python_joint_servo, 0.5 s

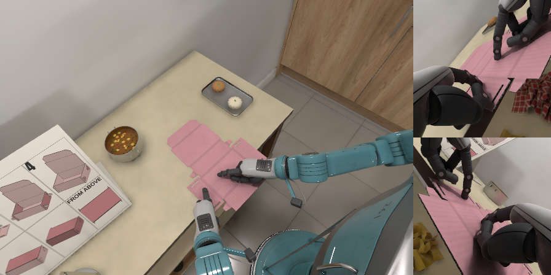R joints 17 22 -53 119 -13 -55 38, 423 -9 805, 33 17 -93, 82 43 37, 0, tips 32 78 94, 29 111 121, 5 40 64. L joints 2 29 -20 126 24 -55 2, 426 143 811, 23 -14 -96, -82 51 -26, 0, tips 32 -78 94, 29 -112 120, 5 -40 64. Torso joints 285. Base. Camera 291 232 1511, 38 -34 -86, -74 -67 -5
right.servo_j([0.289, 0.384, -0.926, 2.076, -0.221, -0.964, 0.664])
right.gripper.move(0.000)
right.move_thumb(0.032, 0.078, 0.094)
right.move_index(0.029, 0.111, 0.121)
right.move_middle(0.005, 0.040, 0.064)
left.servo_j([0.040, 0.500, -0.351, 2.200, 0.420, -0.964, 0.027])
left.gripper.move(0.000)
left.move_thumb(0.032, -0.078, 0.094)
left.move_index(0.029, -0.112, 0.120)
left.move_middle(0.005, -0.040, 0.064)
torso.move(0.285)
base.move(0.000, 0.000, 0.000)

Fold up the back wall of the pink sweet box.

right.servo_j([0.292, 0.384, -0.927, 2.073, -0.212, -0.976, 0.659])
right.move_index(0.028, 0.106, 0.123)
left.servo_j([0.206, 0.578, -0.340, 2.128, 0.710, -1.057, -0.006])
left.move_index(0.029, -0.104, 0.123)
left.move_middle(0.005, -0.040, 0.063)
